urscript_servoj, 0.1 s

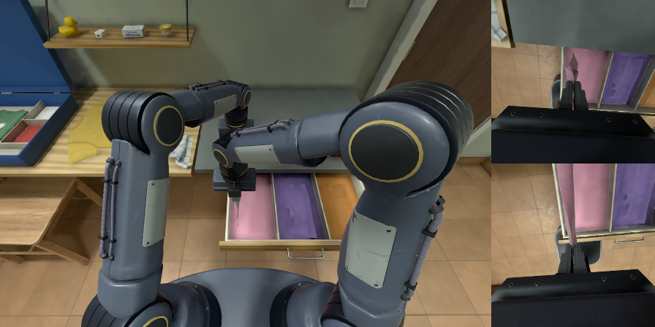R joints -47 37 -8 106 -14 51 49, 363 29 967, 1 0 -100, 0 -100 0, 3. L joints -28 53 -11 69 -11 67 26, 557 30 968, 0 0 -100, 0 -100 0, 2. Torso joints 529. Base. Head 0 52. Camera 48 0 1536, 61 0 -79, 0 -100 0
servoj([-0.8157, 0.6434, -0.1464, 1.8416, -0.2390, 0.8965, 0.8605]) # right
rq_move(249) # right
servoj([-0.4856, 0.9194, -0.1868, 1.2012, -0.1964, 1.1668, 0.4506]) # left
rq_move(249) # left
set_torso([0.529])
set_base([0.000, 0.000, 0.0000])
set_head([0.0001, 0.9065])

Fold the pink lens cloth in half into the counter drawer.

servoj([-0.8127, 0.6921, -0.1489, 1.8552, -0.2427, 0.8333, 0.8730]) # right
rq_move(255) # right
servoj([-0.4690, 0.9378, -0.1899, 1.2347, -0.1984, 1.1102, 0.4491]) # left
rq_move(255) # left
set_head([-0.0009, 0.9067])
